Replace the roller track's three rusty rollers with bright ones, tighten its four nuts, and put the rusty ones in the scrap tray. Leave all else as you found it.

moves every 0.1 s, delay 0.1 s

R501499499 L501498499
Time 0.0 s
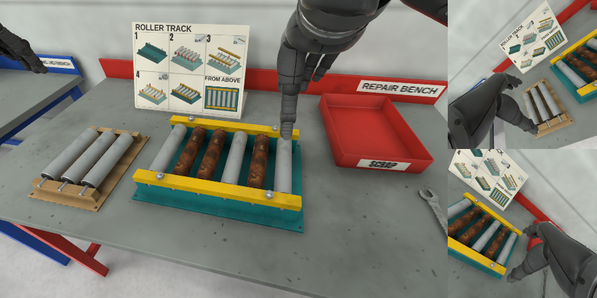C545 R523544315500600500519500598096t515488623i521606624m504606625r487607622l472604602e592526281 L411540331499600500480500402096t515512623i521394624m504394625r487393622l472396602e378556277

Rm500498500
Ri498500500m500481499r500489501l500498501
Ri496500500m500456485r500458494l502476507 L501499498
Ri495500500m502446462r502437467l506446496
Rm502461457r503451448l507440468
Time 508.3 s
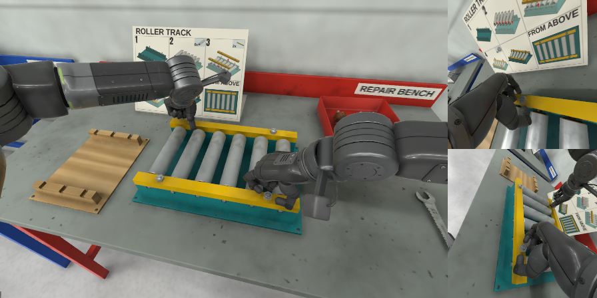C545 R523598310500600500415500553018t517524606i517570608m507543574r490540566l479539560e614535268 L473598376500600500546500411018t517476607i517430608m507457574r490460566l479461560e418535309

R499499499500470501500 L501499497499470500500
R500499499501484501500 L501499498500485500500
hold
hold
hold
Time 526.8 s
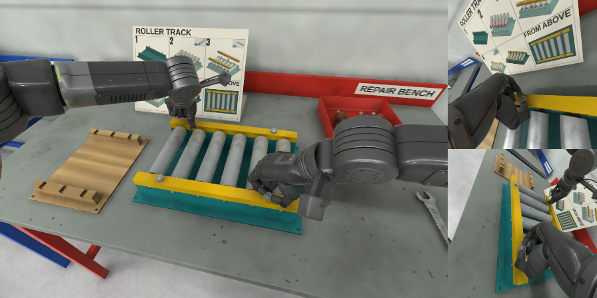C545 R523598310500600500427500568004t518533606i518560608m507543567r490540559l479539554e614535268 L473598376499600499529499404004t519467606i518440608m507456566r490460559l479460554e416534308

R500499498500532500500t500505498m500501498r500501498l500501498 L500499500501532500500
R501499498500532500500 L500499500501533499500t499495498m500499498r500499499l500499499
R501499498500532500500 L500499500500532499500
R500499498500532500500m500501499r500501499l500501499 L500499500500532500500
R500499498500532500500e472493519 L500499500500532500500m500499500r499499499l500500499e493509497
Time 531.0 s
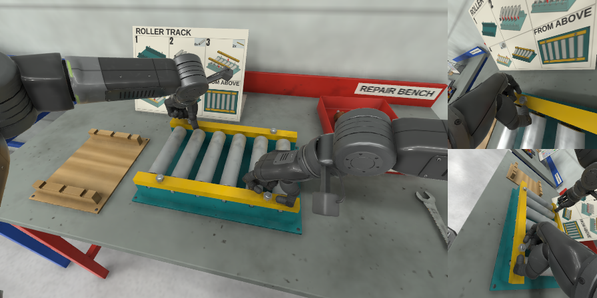C545 R523598311500600500413500550018t517524606i517570608m507543574r490540566l479539559e615538268 L473598376500600500550500413018t517476606i517431608m507456574r490460566l479461560e422532309

R500499498500482501500 L502499498500482500500
hold
L499498498
R499499499
hold
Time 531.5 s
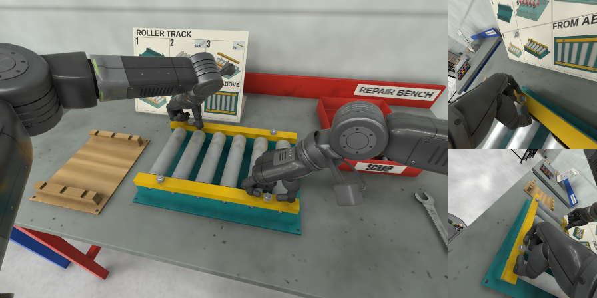C544 R523599311499600500403499522018t517524606i517570608m507543574r490540566l479539559e615546270 L474599376500600500573500432018t517476606i517431608m507456574r490460566l479461560e430533312

hold
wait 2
R499500499t500503500i500497500 L500499499t500497500i500503500
Rt501505500i501495500 Lt500495500i500505500
Ri501495500
Ri501495500 Li500505500
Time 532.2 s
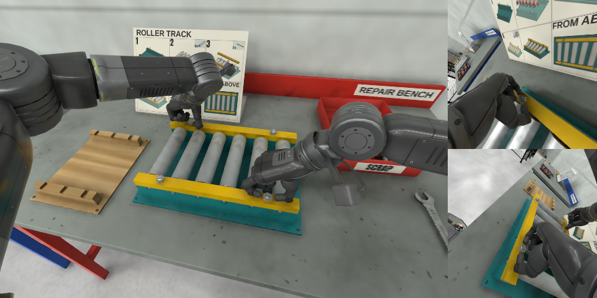C544 R523599311499600500403499523012t517528606i518566608m507543574r490540566l479539559e614546270 L474599376500600500573500432013t517472606i517434608m507456574r490460566l479461560e430533312

Rt500502500i500495500 L500499499t500498500i500505500
Ri500495500 Li501505500
Rt500503500i500499500 Lt500497500i500500499
Rt500503500 Lt500497500i500499500
Rt500502500i500499499 L501499499t501496500i500499500
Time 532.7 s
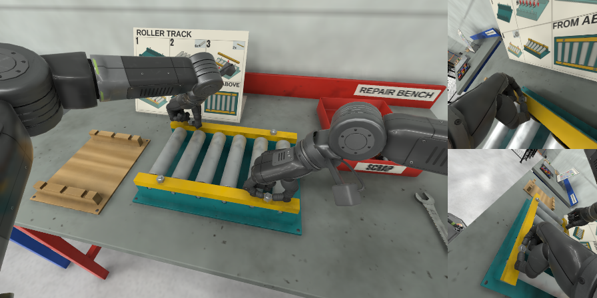C544 R523599311499600500403499523006t517531607i518561608m507543574r490540566l479539559e614546270 L474599376500600500573499432007t517469606i518438608m507456574r490460566l479461560e430533312

Rt501501499i501496498 Lt500501500i500501500
Rt501503498i501493497m500500497r500501498l500500498 Lt501499499i501504498m500500499r500500499l500500499
Rt501504497i502492496r500500497l501500497 Lt500497498i501507497m500500497r500500497l501500497
R500499499500502500500i501493497m500500497r500500497 L500499499500502500500t501495497
R501499498500513500500t500505498i501492497m500500497r500500497l501501498 L500498499500513500500t501494498i501506498m500500497r500500497l501500497
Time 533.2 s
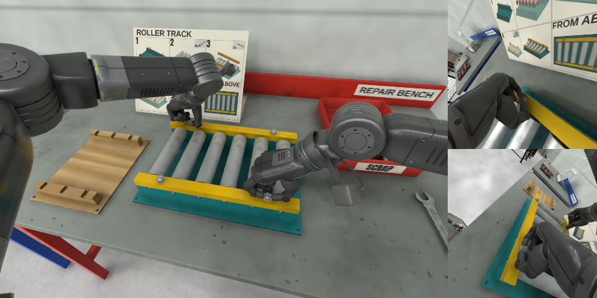C544 R523599311499600500403499523005t518532606i519560608m507543571r490540563l479539557e614546270 L474599376500600500573499431005t518468606i518439607m507456572r490460564l479461558e431533312

R501499498500524499500m500500497r500500497l501500498 L500498499500525500500m500500497r500500497l501500497
R501499498500531500500i501493497m500500497l500500498 L500499499500531500500m500500497e474498492
R501499498500532500500m500500497r500501497l500500498 L500499500500532500500t500495497m500500497r500500497l500500498
R501499498500532500500 L500499500500532500500m500500497l500500498
R501499498500532500500m500500497r500501497l500501498 L500499500501532500500m500500497r500499497
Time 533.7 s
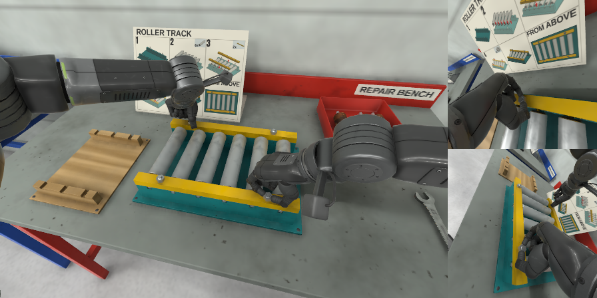C544 R523599311500600500423500563004t517533606i518560608m507544566r490541559l479540554e615540268 L473599377500600499534499406005t518467606i518439608m507456568r490460560l479461554e420533309

R500499498500533500500e490493509 L500499500501532500500
R500499498500533500500 L500499500500532500500m500500497l500499499e480506492
R500499498500532499500m500501499r500501499l500501499 L500499500500532500500
R500499499500532499500 L500499500500532500500m500499498r500499499l500499499
R500499498500532499500e474494519 L500499500500532500500
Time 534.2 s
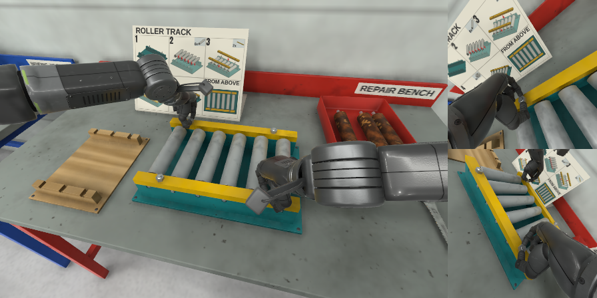C545 R523598310499600499471500596005t517533606i518560608m507544564r490542557l478541552e609536273 L473598377499600500477499403005t518467606i518439608m507456563r490459557l479460552e408535304

R500499498501532500500 L500499500500532500500e493511498
R499499498500532499500 L500499500501532500500r499499499l500499499
R499499498500532499500 L500499500501532500500
R499500499500533500500 L500499500500532500500
R499500499500532500500e470500515 L500500500500532500500
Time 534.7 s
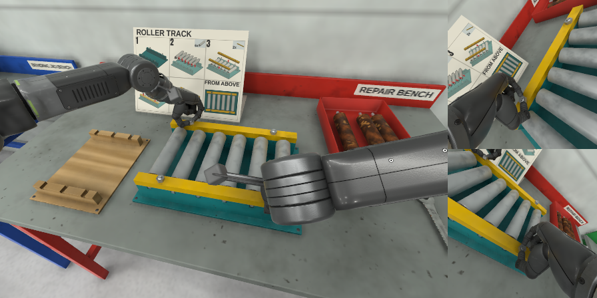C544 R523599311499600501528500596005t517533606i518560608m507544563r490542557l478542551e595534282 L473599378499600500427500431005t518467606i518440608m507455563r490458556l478459551e405543304

R499499499499532499500 L501500500500533500500
R499499498499530499500e472495510 L501499499500531500500
R499499499499520499500 L501499499500520500500
hold
R500499499500501500500
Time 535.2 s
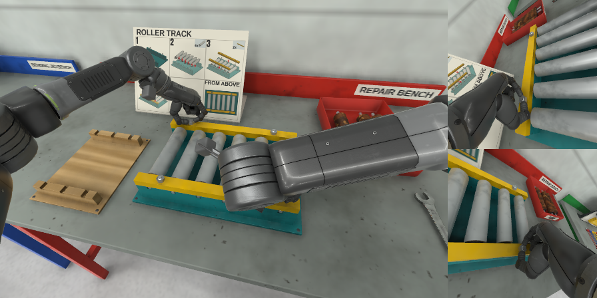C544 R523599310500600500568500573005t517533606i518560608m507544563r490542557l478542551e583533288 L473599379500600501404501471005t519467606i518439608m507455563r490458556l478459551e411550307

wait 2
Rt501503498i501495497r500501499 Lt499496499i500504498r500499500
Rt500501499i500498499 Lt500499499i500502499
Rt500499500i500501500r500499500 Lt500501500i500499500r500501500
Rt500498500i500501500r500499501 Lt500502500i500499500r500501500
Rt500497500i500502500 Lt500503501i500498500
Ri500502500 Lt500503500i500498500
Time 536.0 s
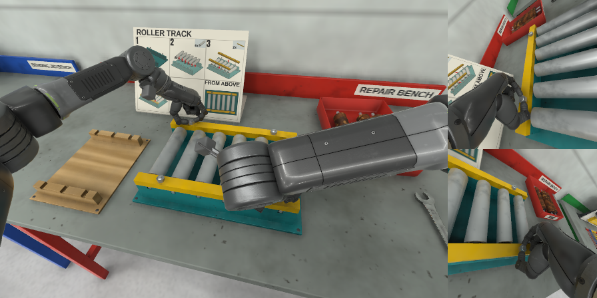C544 R523599310500600500568500573007t516532606i518562609m507544563r490542556l478542551e582533288 L473599379500600501404500471007t518468606i518438608m507455563r490459556l478459551e411550308

Rt500494501i499507500m500500502r500500501l500499501 Lt500506501i500494500m500501502r500500501l500501501
Rt500494500i499509499m500499506r500499504l500499504 Lt499505500i499493500m500501505r500502503l500501503
Rt500496500i499508499m500500506l500499503 Li499495500m500502507r500501506
Ri500502500m499500506l501498503 Lm500501507r500501504l501501506
R501499499500498500500i500499500m499500505r500498503l501498503 L501499499500498500500m499500506r500500503l501501504
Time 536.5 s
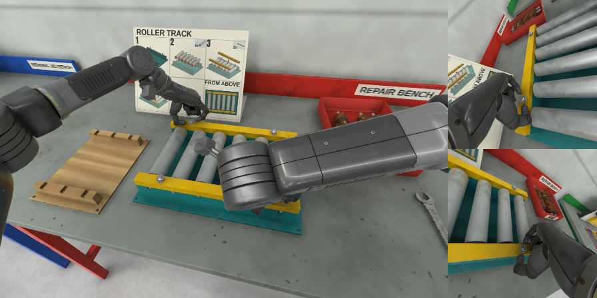C544 R523599310500600500568500573018t516524606i517571608m507544568r490541560l478540554e582533288 L473599379500600501404500471017t518475607i517431608m507456568r490460560l478460553e411550307

R501499499500484500500r500498503l501499503 L500499498500484500500r500500502l500500503
R501499500500468500500m500500502r500499503e526496489 L499498498500468500500r500500502l500500502e482484490
R502498499500462500500l500500502 L500498497500462500500m500500501r500500502
R502498499500462501500r500501501 L501498498500462500500r500500502
R502498500500462501500r500501501e536502480 L501498498500462500500r500500502l501500501
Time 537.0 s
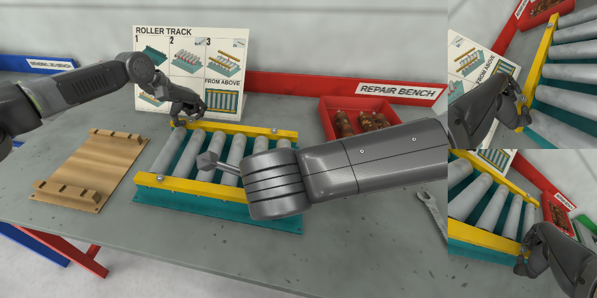C545 R523598310500600500537500593018t517524606i517570608m506544574r490539564l479539558e591531284 L473598378499600500421500439017t517476607i517430608m506457574r490460564l478461559e405544304

R501499500500462501500r500501501 L500498498500462500500
R500499500501462501500 L501498498500461500500
R500500499500461501500r500500501 L501499498500460500500
R501499500500459500500e528506479 L501498499500459500500
R501499500500459501500 L501498498500458500500e527489511
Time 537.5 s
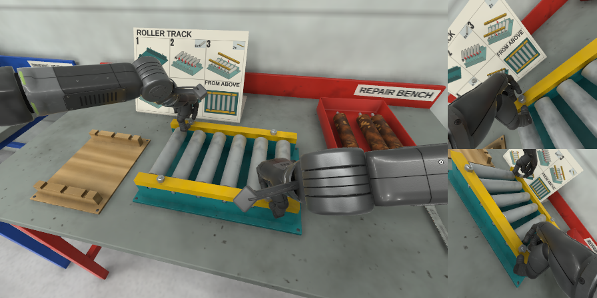C544 R523599310500600500469500595018t517524606i517570608m506544574r490540566l479539559e608535274 L473599377499600499478499402017t517476607i517430608m506457574r490460566l479461559e408535304

R500499500500460501500 L501498498500459500500
R500498500500461501500 L501498498500460500500
R499497500500462501500 L501497498500461500500e536496512
R499499500500462501500e502525504 L501499497500462501500
R499499500500467501500 L501499498500467501500
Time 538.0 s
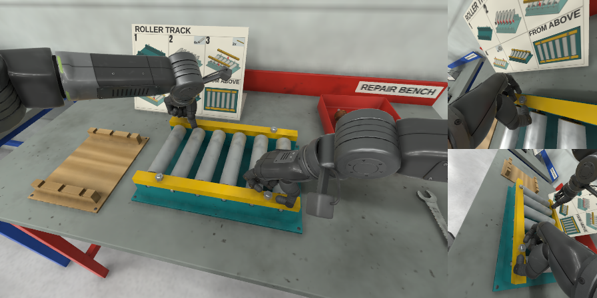C545 R523598310500600500414500551018t517524606i517570607m506544574r490540566l479539559e615537268 L473597376501600500549500413017t517476607i517430608m506457574r490460566l479461559e422530309

R500501499500479501500 L501501498499480500500
L501499499499493500500
R499498498
L500498498500500500500
R500499499
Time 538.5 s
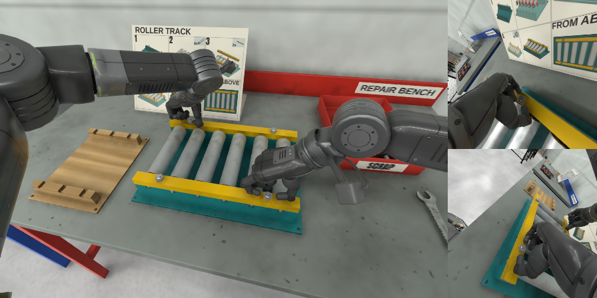C545 R523598310499600500402499522018t516524606i517570608m506544574r490540566l479539559e614545269 L474598376500600500573500432017t517476607i517430608m506457574r490460566l479461559e431531311

hold
hold
L499500499
R500500499t501503500i500497500 L499500499t500497500i500503500
Rt501505500i501495500 Lt500495500i501505500
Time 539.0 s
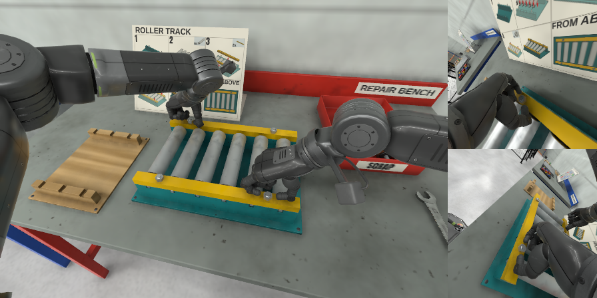C545 R523598310499600500402499522018t516524606i517570608m506544574r490540566l479539559e614545270 L474598376500600500573500432017t517476607i517430608m506457574r490460566l479461559e431531311

Li501505500
Ri500495500 L500499499i501505500
Ri500495500 Li500505500
Rt500501500i500495500 Lt500499500i500505500
Rt500502500i500499500m500500501 Lt500497500i500501500
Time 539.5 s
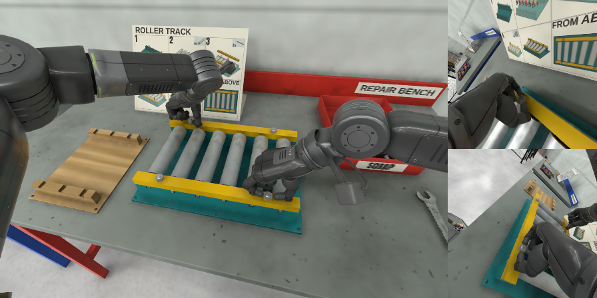C545 R523598310499600500402499522010t517529606i518564608m506544574r490540566l479539559e614545270 L474598376500600500573500432009t517471607i518437608m506457574r490460566l479461559e431531311

Rt500504500i500501500 Lt500496500i500500499
R500499499t500504500 Lt500496500
Rt500504500 Lt500501499i500502499
Rt500500499i500497499 Lt501499498i501505498m500500499r500500499l500500499
Rt501502498i501495498m500500498r500501498l500501499 Lt500497497i501507497m500500497r500500497l500500497
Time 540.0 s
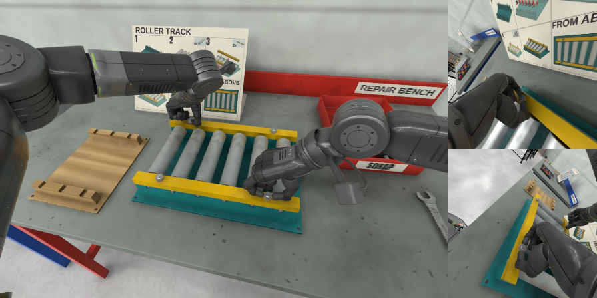C545 R523598310499600500402499522006t517533607i518564608m506544574r490540566l479539559e614545270 L474598376500600500573500432006t517467607i518437608m506457574r490460566l479461559e431531311

Rt501504497i501493497m500500497r500500497l501500497 Lt500495498i501507497m500500497
Rm500500497l501501497 Li501507497m500500497r500500497l501500497
R500499499500502500500t500506498m500500497r500500497 L501498499500502500500m500500497r500500497
R501499499500513499500i501494498m500500497r500500497l500500498 L500499499500513500500m500500497l501499498
R501499499500525499500m500500497l500500498 L500499499500525500500m500500497r500500497l500500498e479497494
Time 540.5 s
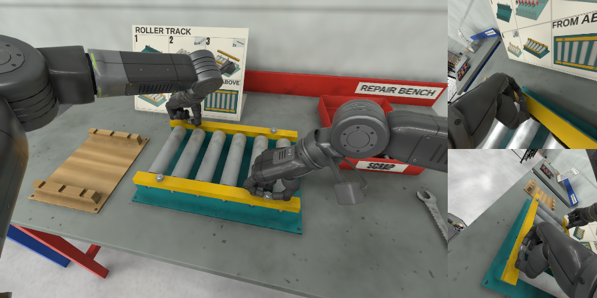C545 R523598310499600500403499523005t518533606i518561608m506544571r491540563l479540556e614545270 L474598376500600499572499431005t518467606i518439608m506457570r490460562l479461556e431531311

R501499498500531500500m500500497r500500497l500500498 L499499499500531500500t501495498m500500497l500500498
R501499498500532500500 L500499499500532500500m500500497r500499497l500500498
R501499498500532500500i501494497m500500497r500501497l500501498 L500499499501532500500
R501499498500532500500 L500499499501533500500m500499498l500499499e474503490
R501499498500533500500m500500497r499501498l500501498 L500499499500532500500
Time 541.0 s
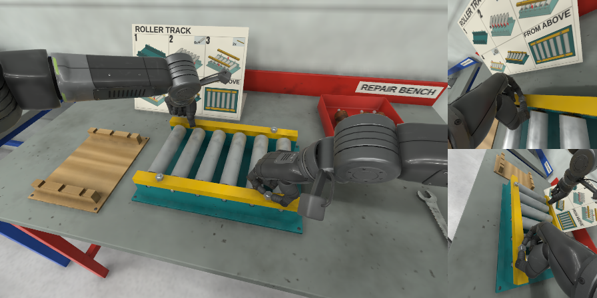C545 R523598310500600500427500568005t517533606i518561608m506544566r491540559l479540553e615537268 L473598376500600499529500404004t518467606i518439608m506457565r490460558l479460553e418531307

R500499498500533500500 L501499499500532500500m500499498r500499499l500499499
R500500498500532500500 L501499500500532499500
R500500498500532500500m500501499r500502499l500501499 L501499500500533499500
R500500498500532500500 L501499500501532500500r499499499l500499499e488510496
R500499498499532500500e472494519 L501499500501532500500
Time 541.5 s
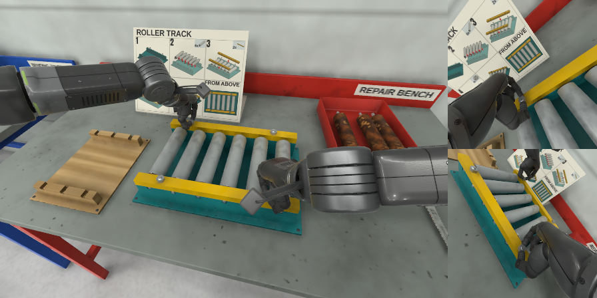C544 R523599310500600500476500597005t517533606i518561608m506544563r490542556l478541551e607536275 L473599377500600499471499404005t518467606i518439608m506455563r490459557l478459551e407536304

R500499498499532500500 L501499499500532500500
R500499498500533499500 L501499499500532500500
R500500498500533500500 L502499499500532500500
R500500498499532500500e470498514 L502499499501533500500
R500499499499532500500 L502499499501533500500
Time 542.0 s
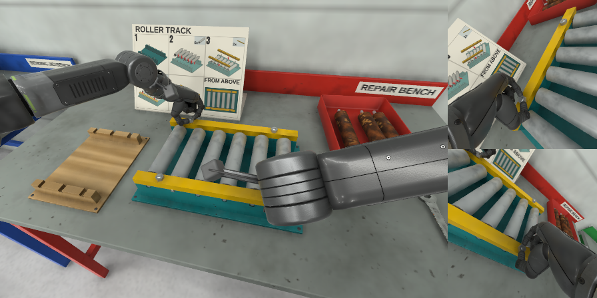C545 R523598310500600501528499596005t517533606i518561608m506545563r490543556l478542551e593533283 L473598377499600500428499431005t518467606i518439608m506455563r490458556l478458551e405542303

R500499499499530500500e472495509 L502499499500530500500
R500499499499520500500 L502499498500520500500
L502499498
hold
hold
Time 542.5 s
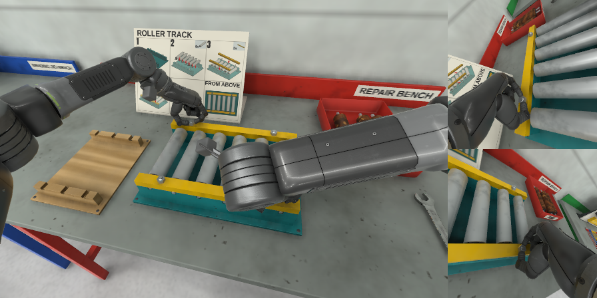C544 R523599311500600501568500573005t517533607i518561608m506545563r490543556l478542551e583533288 L474599379500600500404500471005t518468606i518440608m506455563r490458556l478458551e411549308

hold
R500500499500500500500 L501499499500500500500
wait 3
Rt501504498i500497498 Lt500497498i501504498r500499500
Rt500501500i500499500 Lt500499500i500501500r500499500
Rt500499500i500501500 Lt500501500i500499500r500501500
Rt500498500i500501500 Lt500502500i500498500r500501500
Rt500497501i500502500 Lt500503500i500498499
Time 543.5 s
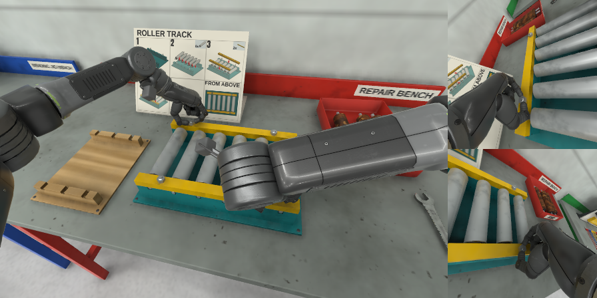C544 R523599311500600500568500573006t516532607i518562608m506545563r490543556l478542551e582533288 L474599379500600500404500472006t518468606i518439608m506455563r490458556l478458551e412549308

Rt500497501i500503500 Lt500503501i500497500
Rt500494500i499507500m500499503r500499502l500499502 L500498499t499507501i499493500m500501503r500501502l500501502
Rm500499507r500499504l500499503 Lm500501506r500501506l500501503
Rm500498507r500497505l501498506 Lt499503499m500500506l501502506
Rm500500506r500499506l500499504 Lt500500499m500500506l501501503
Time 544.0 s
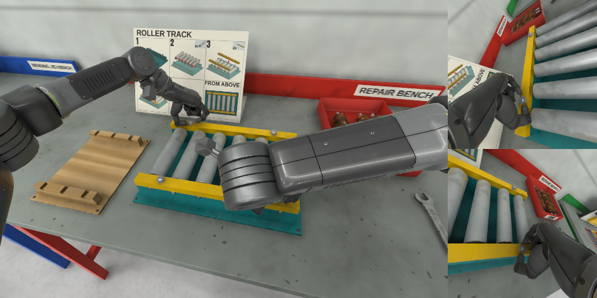C544 R523599311500600500568500573016t516525607i517568608m506544566r490542558l478541552e582533288 L474599379500600500404500471017t517476607i517432608m506456566r490459559l478459552e411549308

R501499499500494500500m500500505l500500502 L500499499500494500500m500500506r500500502
R501499499500479500500r500501503l500500502 L500499498500478501500r500500502l500500502
R501499499500466500500r500500502 L500499498500465501500r500500502
R502498499500461501500e534498484 L501498497501461500500r500500502e487478490
R502498499500461501500r500499501l500500501 L501498498501462500500r500500502l500500502
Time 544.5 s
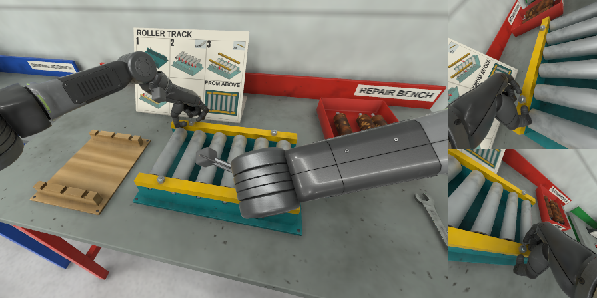C544 R523599310500600500553500585017t516524607i517570608m506543574r490541564l478540557e588533285 L473600378499600500412499453017t517476606i517431608m506456574r490459563l478460557e407546305

R501498500501462501500 L501498498500462500500r500500502
R500499500501462501500r500500501l501500501 L500499499500462499500
R500499500500461500500l501499501e532505479 L500499499500461500500l501501501
R501499500500460500500 L500498499500459500500e519484506
R501499500500459501500 L501498498500458500500
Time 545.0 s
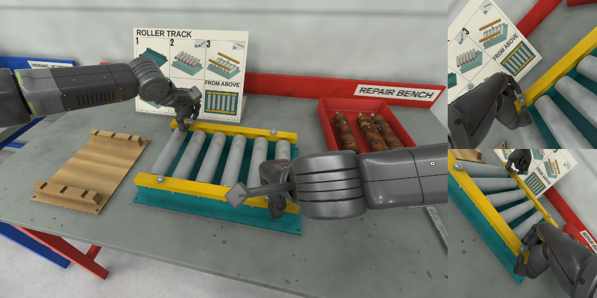C544 R523599310500600500478500598017t516524607i517570608m506543574r490540566l479539559e606534275 L473599377500600500468499405017t517476606i517431608m506456574r490460566l479461559e407535303

R501498499500460501500 L501497498501459500500
R501500499500461501500 L501501497500460501500e532493512
R500499501500463501500 L501499499500462500500
R500498501500464501500 L501498499499463500500
R499497500500463501500 L501498498499463500500e536499510
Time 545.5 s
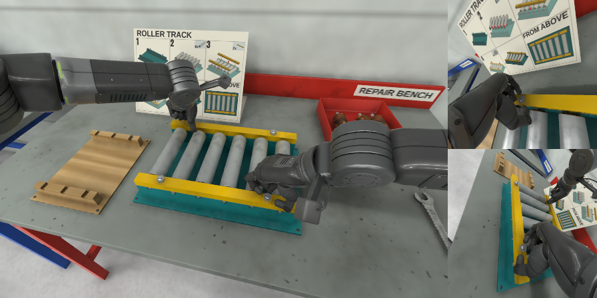C544 R523599311500600500424500564017t516524607i517570608m506543574r490540566l479539559e614537268 L473600377500600500533500406017t517476606i517431608m506456574r490460566l479461560e421531309

R499499499500469501500 L501499497499469500500
R499499499500483501500 L501499498500483501500
hold
hold
hold
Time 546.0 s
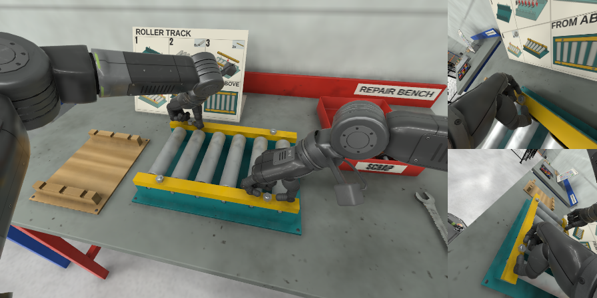C545 R523598310499600500403499522017t516524607i517570608m506543574r490540566l479539559e614542269 L474599376500600500573500432017t517476606i517431608m506456574r490460566l479461560e432530311

R500500499
L500499499
hold
hold
hold
R500500499t501502500i500498500 L499499499t500498500i500502500
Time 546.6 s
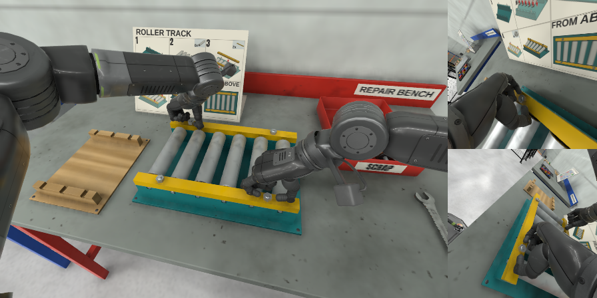C544 R523599310499600500403499523017t516524607i517570608m506543574r490540566l479539559e614542270 L474599376500600499573500432017t517476606i517431608m506456574r490460566l479461560e432530311

Rt501505500i501495500 Lt501495500i501505500
Ri501495500
Ri501495500 Li500505500
Ri500495500 Lt500498500i500505500
Rt500502500i500495500 Li501505500
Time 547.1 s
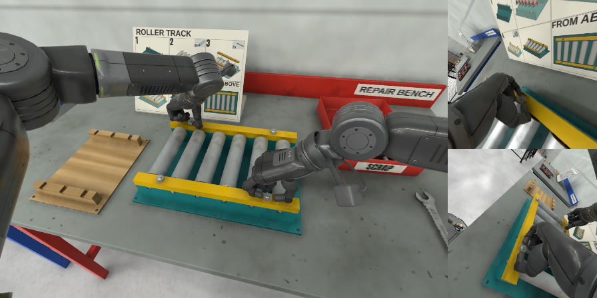C544 R523599310499600500403499523009t517529607i518563608m506543574r490540566l479539559e614543270 L474599376500600499573500431010t518471606i518436608m506456574r490460566l479461560e432530311

Rt500502500i500500499 Lt500498500i500500499
Rt500503499i500501499 Lt500497500i500499499
Rt500504500 Lt500496500
Lt500496500
Rt500500499i500498499 Lt500499500
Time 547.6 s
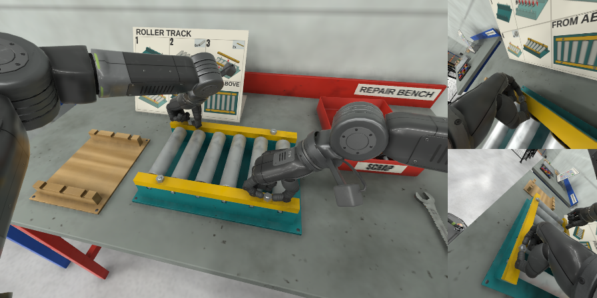C544 R523599310499600500403499523006t517533607i518563608m506543574r490540566l479539559e614543270 L474599376500600499573500431006t518467607i518437608m506456574r490460566l479461560e432530311

Rt501502497i501495498m500500498r500500497l500501498 Lt500500499i500503499r500500499l500500499
Rt501504497i501493497m500500497 Lt501498498i501505498m500500497r500500497l500500498
Ri501494498m500500497r500500497l501500497 Lt501496497i501506497l501500497
R501499499500501499500i501494498m500500497r500500497l501500498 L500498499500501500500i501505498m500500497r500500497
R501499499500511499500m500500497r500500497l500500498 L500498499500512500500t500495498i501505498m500500497r500500497l501500497
R501499499500524500500t500505498m500500497r500500497l500500498 L500498500500524500500m500500497r500500497
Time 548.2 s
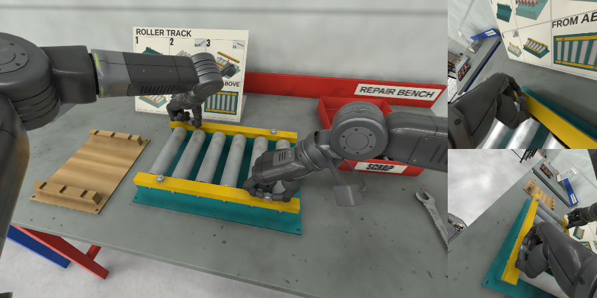C545 R523599310499600500403500523004t518533606i518562608m506543570r490540562l479539556e614542270 L474599376500600499573500431005t518467606i518438607m506456571r490460563l480461557e432530311

R501499498500531500500m500500497r500500497l500500498 L500498500500530499500m500500497r500500497l500500498
R501499498500532500500i501494497m500500497l500501498 L500498500500532499500t500494498m500500497r500499497l500500498e473500492
R501500498500532500500i501493497m500500497r500501497l500501498 L500498500501532500500m500500497l500500498
R501499498500532500500l500501498 L500498500501532500500
R501499499500532500500t500504499m500501498 L500499500500531500500t501494497i501506498m500499497r500499498l500499499
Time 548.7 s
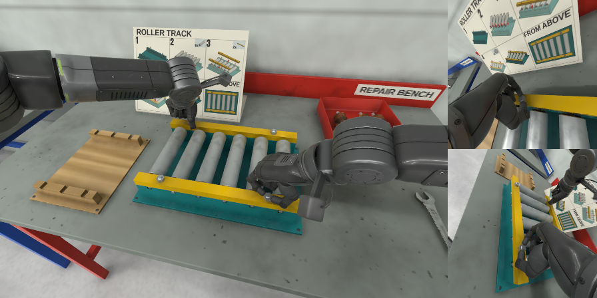C544 R523599310500600500426500568004t518534605i518562608m506543565r490540558l479540553e614534268 L473599377499600499529500404004t517467606i518438607m506456566r490459559l479461553e419530308

R500499499500532500500r499501499l500501499 L500499500500531500500e479507492
R500499498500532500500 L500499500500532500500
R500500498500532500500 L501499500500532499500r499499499l500499499
R500500497500532500500m500501499r500502499e475492517 L501499500500532500500
R500500497500532500500 L501499500500532500500
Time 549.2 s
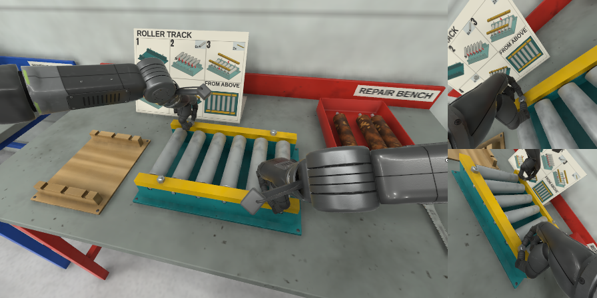C544 R523599311500600500475500597005t518533606i518561608m506544563r490542556l478542551e607533275 L473599378500600500472499404005t518467606i518439608m506455563r490458557l479460552e408535304

R500500498500532500500 L502499500501532500500r500499499l500499499
R500500498500532500500 L502499500501532500500
R500500498499532500500e469497516 L502499500500533500500
R500501498499532500500 L502499500500533500500
R501500498499532500500 L502499499500532500500
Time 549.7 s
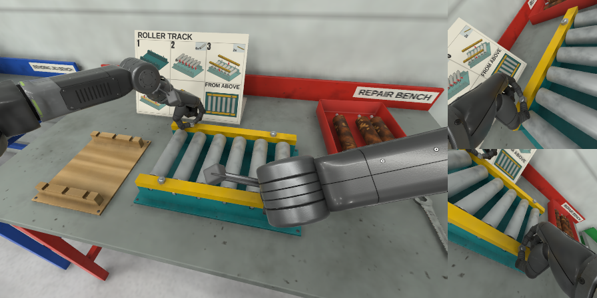C544 R523600311499600501533500595005t517533606i518561608m506545562r490543556l478542551e592531283 L473600379500600500424500435005t518467606i519439608m506455563r490457556l478458551e406544305

R500500498499531500500 L502499499500531500500e518512511
R500500498499521499500 L502499499500521500500
hold
R501500498500501500500 L501499498500502501500
hold
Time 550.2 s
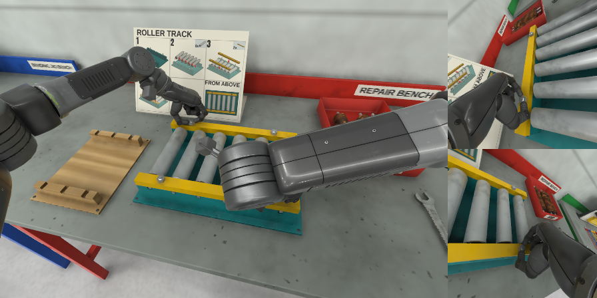C544 R523599310500600500568500573005t517533606i518561608m506545562r490543556l478542551e582531287 L474599379501600500404501470005t518467606i519440608m506455563r490457556l478458551e411549308

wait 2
Rt500504498i501495497 Lt500495498i500504498
Rt500501499i500498499 Lt500498499i500501499
Rt500499500i500501500 Lt500501500i500499500
hold
Rt500498501i500502500 Lt500502500i500498500
Rt500497501i500502500 Lt500503501i500498500
Rt499494501i499505500m500500501r500499501l500500501 Lt500506501i500495500m500500501r500501501l500500501
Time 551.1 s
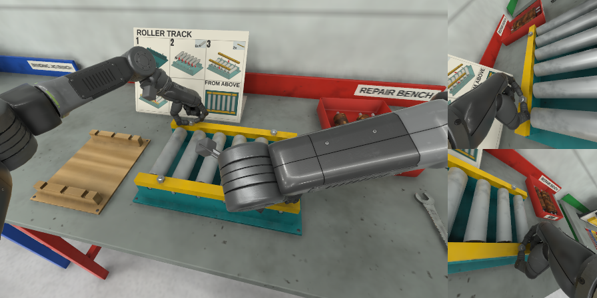C544 R523599310500600500568500573007t518532606i518563608m506545562r490543556l478542551e582531287 L473599379500600500404500471007t518469606i518438608m506455563r490457556l478458551e411549308

Rt499494500i499506500m500499505r500498504l501498503 Lt499506500i499494500m500501505r500502504l500501504
Rm500498507r500499503l501498505 Li499495500m500502507r500501503l501503504
Rm500498508r500499506l500499504 Lm500501507r500501506l501501504
R500499499500498500500t500499500m500500506 L501498499500498500500m500500506l500500503
R501499500500485500500m500501504r500500503l500500502e511496495 L500498499500485500500l500500503
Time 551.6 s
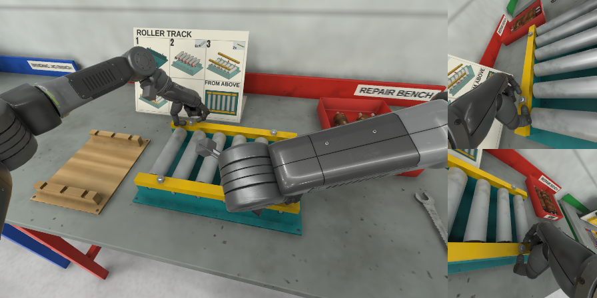C544 R523599310500600500568500573017t517525607i517569608m506543570r490541560l479540556e582531287 L473599379500600500404500471017t517476607i517431608m506457570r490459560l478461555e411549308

R502499500500470500500r500500502 L500498498500470500500r500500502
R502498499500462500500m500500501r500500502l500500502 L500498497501462500500m500500501r500500502l500500502e484479489
R501498499500462501500 L501498497501462500500r500500502l501500502
R501499500500463501500m500500501r500499501e535503482 L501498498500462500500
R501499500500463501500r500499501l501499501 L501499498500462500500r500501501
